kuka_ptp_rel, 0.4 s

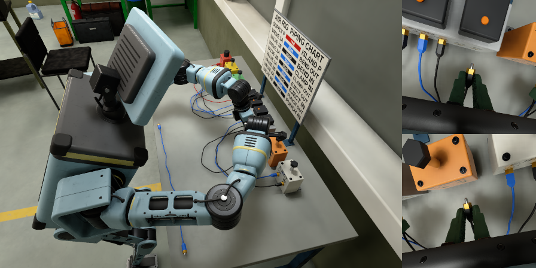R joints 125 21 -89 78 -96 80 -119, 639 -75 86, 26 12 -96, -3 -99 -13, 14. L joints 121 20 -84 77 81 -82 58, 642 75 84, 26 -13 -96, 1 -99 13, 14. Torso joints 359. Base. Camera 268 -604 861, 16 66 -74, 97 -23 0

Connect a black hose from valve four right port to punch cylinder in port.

R: PTP_REL {A1 -2.88, A2 -2.21, A3 -0.89, A4 -5.61, A5 -1.29, A6 -3.11, A7 -4.21}
R: GRIP(0.0)
L: PTP_REL {A1 -2.86, A2 -2.68, A3 -0.59, A4 -6.05, A5 -1.40, A6 2.68, A7 -4.51}
L: GRIP(0.0)
